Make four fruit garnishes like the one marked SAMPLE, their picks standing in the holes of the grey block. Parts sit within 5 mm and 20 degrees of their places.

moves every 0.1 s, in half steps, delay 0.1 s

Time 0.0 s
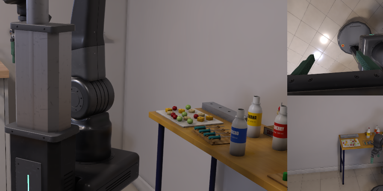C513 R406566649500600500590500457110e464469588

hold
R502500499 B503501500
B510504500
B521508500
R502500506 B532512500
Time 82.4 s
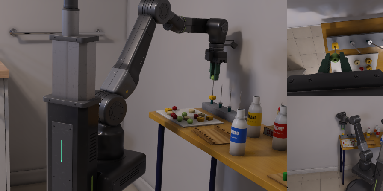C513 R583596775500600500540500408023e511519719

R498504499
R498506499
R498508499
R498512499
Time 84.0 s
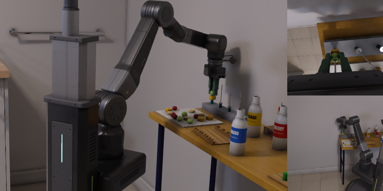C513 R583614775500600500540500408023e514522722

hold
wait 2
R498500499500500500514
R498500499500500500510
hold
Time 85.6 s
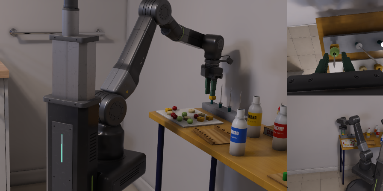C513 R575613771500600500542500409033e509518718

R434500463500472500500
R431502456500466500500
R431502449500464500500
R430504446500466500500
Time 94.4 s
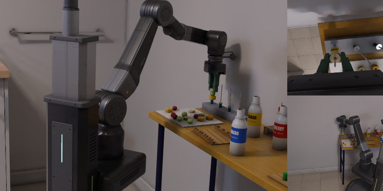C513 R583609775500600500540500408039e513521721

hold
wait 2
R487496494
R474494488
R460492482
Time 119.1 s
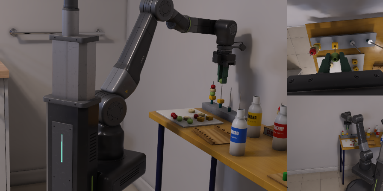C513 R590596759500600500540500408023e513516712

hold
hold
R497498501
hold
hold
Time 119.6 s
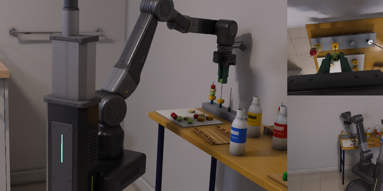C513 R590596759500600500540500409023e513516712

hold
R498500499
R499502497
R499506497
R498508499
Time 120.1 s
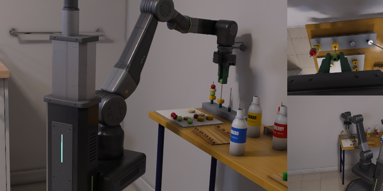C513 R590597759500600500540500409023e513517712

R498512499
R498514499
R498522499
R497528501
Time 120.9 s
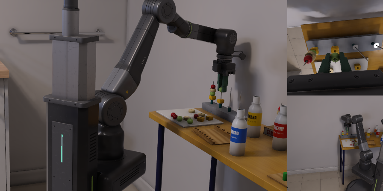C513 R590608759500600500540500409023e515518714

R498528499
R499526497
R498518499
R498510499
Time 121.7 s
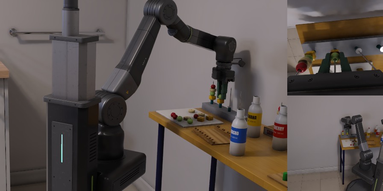C513 R590614759500600500540500409023e517520715

R498500499500500500514
R498500499500500500510
hold
hold
hold
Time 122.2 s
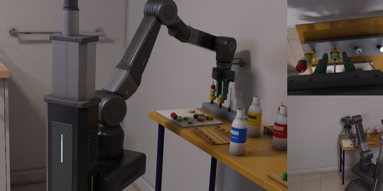C513 R590614759500600500540500409033e517520715

hold
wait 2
R489494495
R476492489
R461492483
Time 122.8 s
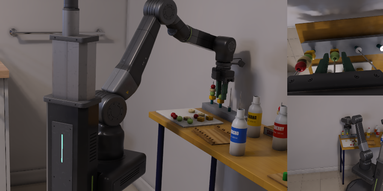C513 R587613757500600500540500409033e515518714

R449496480500500500503
R434502482
R421510486500498500506
R415518491
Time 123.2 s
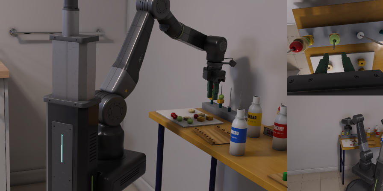C513 R573615754500600500541500409039e506513709

R416526499500498500500
R429530500
R447528497
R469528497
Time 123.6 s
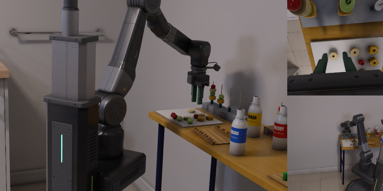C513 R561620754500600500542500409039e499510708

R482530498
R491532499
R497530498
R499524497
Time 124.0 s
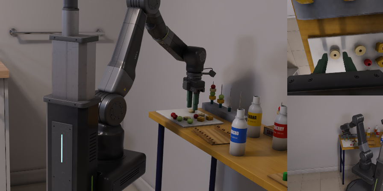C513 R558627754500600500542500409039e500511710

R498514499
R500506500
R498502499
hold
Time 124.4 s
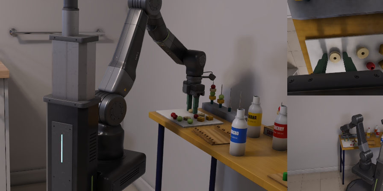C513 R558629754500600500542500409039e501511711

hold
hold
R498500499500500500494
hold
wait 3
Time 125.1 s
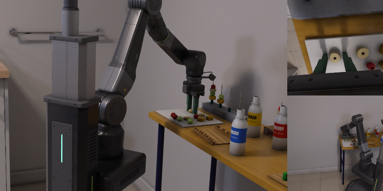C513 R558629754500600500542500409033e501511711

R498498499500500500494
hold
R500500500500500500494
hold
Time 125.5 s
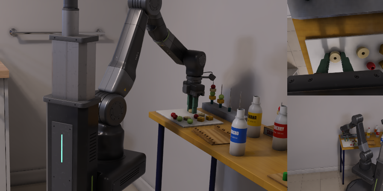C513 R558629754500600500542500409028e501512711

R498500499500500500494
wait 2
R498488499
R498476499
R498462499
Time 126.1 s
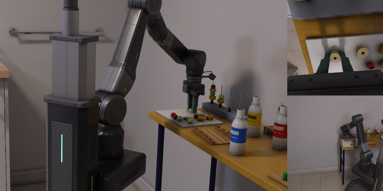C513 R558627754500600500542500409028e501511710

R498450499
R509436501
R521424504
R541416507
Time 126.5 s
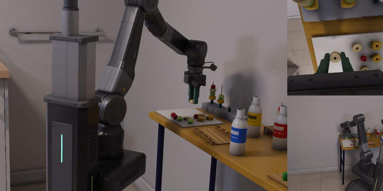C513 R562612755500600500542500409028e498508706

R554412508
R563420509500502500500
R565434510
R563460509
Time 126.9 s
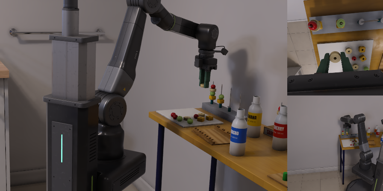C513 R573598757500600500541500409028e502510706

R558480509
R557496508
R552500507
R537502505
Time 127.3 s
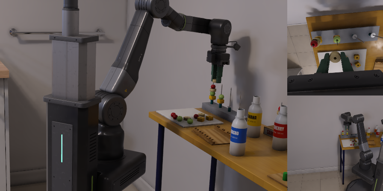C513 R587596759499600500541500409028e510515710

R522500502
R512500500
R507500500
R504500500501502498500
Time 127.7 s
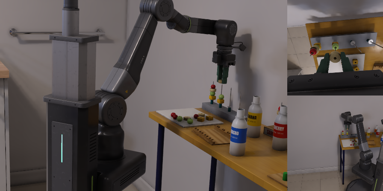C513 R590596759500600500541500409028e513516712

hold
R498498499
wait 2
R497500498
R497502498
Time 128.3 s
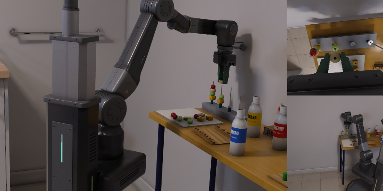C513 R590596759500600500540500408028e513516712

R497506498
R498510499
R497512501
R497514501
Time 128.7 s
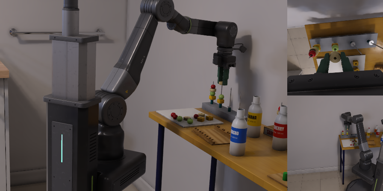C513 R590599759500600500540500408028e513517712

R496518500
R497522498
R498524499
R498524499
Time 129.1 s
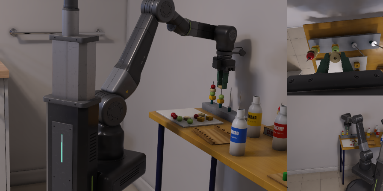C513 R590603759500600500540500408028e514517713

R498524499
R498522499
R498518499
R498510499
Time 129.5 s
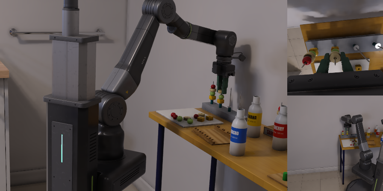C513 R590608759500600500540500408028e515518714

hold
R497500498
hold
hold
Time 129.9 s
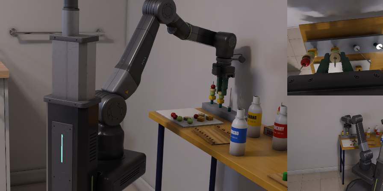C513 R590609759500600500540500408028e515518714

hold
R498498499500500500515
R498498499500500500511
hold
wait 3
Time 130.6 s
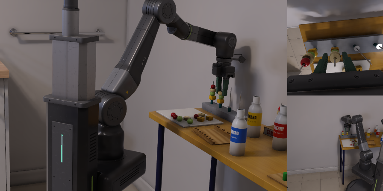C513 R590609759500600500540500408039e515519714

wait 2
R486496496
R471494489
R458492480500498500500
R449494475500494500503
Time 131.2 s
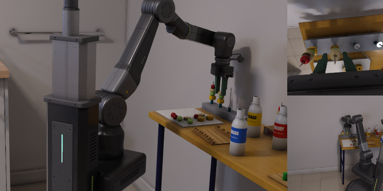C513 R585608757500600500541500409039e512516711

R443498474500484500500
R443500471500472500497
R445502467500466500500
R444504465500466500493
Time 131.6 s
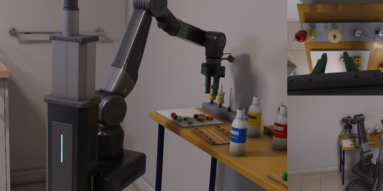C513 R575608752500600500553500415042e503510705

R444506462500466500500
R442506461500466500500
R443508459500466500500
R446510459498466499500
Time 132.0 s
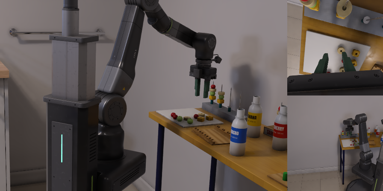C513 R562610743500600501575500434035e495505698

R449512458497466501500
R449512458499466502496
R452514460500466500500
R454514461500466500500
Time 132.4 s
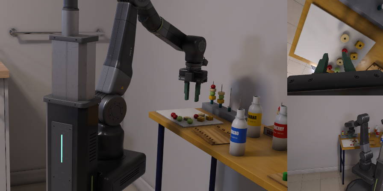C513 R553613735500600500588500452035e488502691

R456514465500466500500
R458516469500466500500
R460520470500470500500
R465522473499474502500
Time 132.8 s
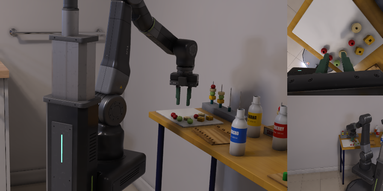C513 R543617728501600500597499476031e482501686

R472528477499478502503
R479536484500482500500
R488538493500490500500
R496534500500496500496
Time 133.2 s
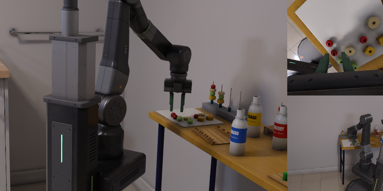C513 R538624723500600500600500491034e483501687

R500526500
R498516499
R498508499500500500506
R500504500
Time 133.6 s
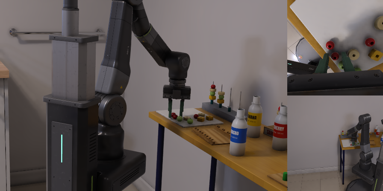C513 R538628723500600500600500491030e485502690

hold
hold
hold
R500498500500500500494
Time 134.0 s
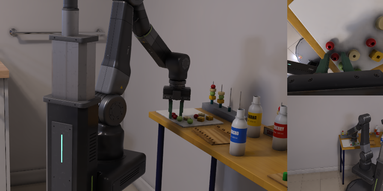C513 R538629723500600500600500491024e485502690

hold
R498500499500500500494
hold
R497500501500500500494
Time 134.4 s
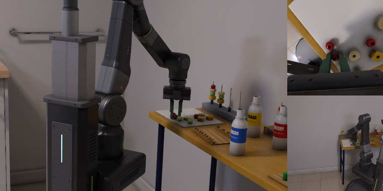C513 R538629723500600500600500491020e485502690

hold
R500500500500500500494
hold
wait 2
R498486499
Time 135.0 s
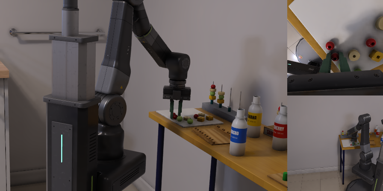C513 R538629724500600500600500491019e485502690

R498472499
R498460499500502500500
R499456502500504500500
R504454505500516500500
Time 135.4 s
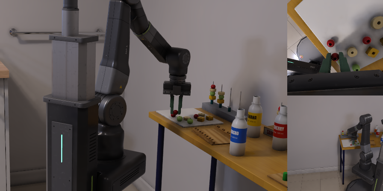C513 R538621724500600500599500490019e481500685

R514456509500526500500
R524458515500532500500
R533458523500532500500
R543458530500532500500
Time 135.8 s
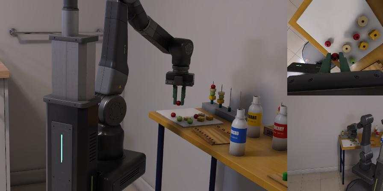C513 R544611728500600500594500466019e480500684

R551458535500532500500
R556460538500532500500
R561462541500532500500
R564464545501532498500
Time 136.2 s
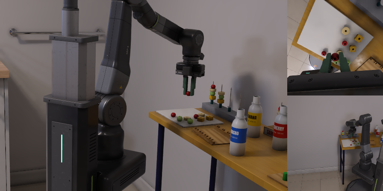C513 R555603735500600500585500447019e486502690

R565466546501532498500
R564472545500532500500
R565478543500532500500
R563482542500532500500
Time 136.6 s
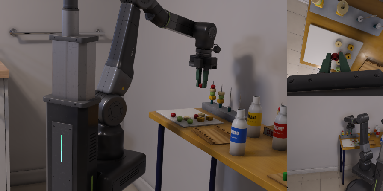C513 R569597745500600500570500429019e496506698

R561484541501532498500
R556490538501530498500
R551496535501526498500
R548500533500524500500
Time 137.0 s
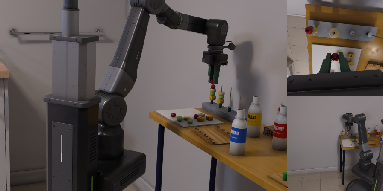C513 R581595753500600500553500415019e506511706

R545500531500522500500
R531502522500516500500
R518500513501508498500
R508500505501504498500
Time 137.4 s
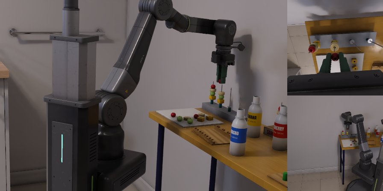C513 R589596758500600500542500409019e512516711

R505500503501504498500
R503500502
hold
hold
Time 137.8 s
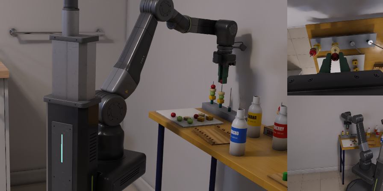C513 R590596759500600500541500409019e513516711

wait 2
R497500501
R497502501
R498506499
R498508499
R498510499
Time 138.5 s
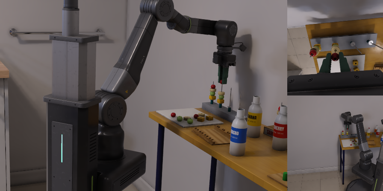C513 R590597759500600500541500409019e513517712

R498514499
R498518499
R498522499
R498522499
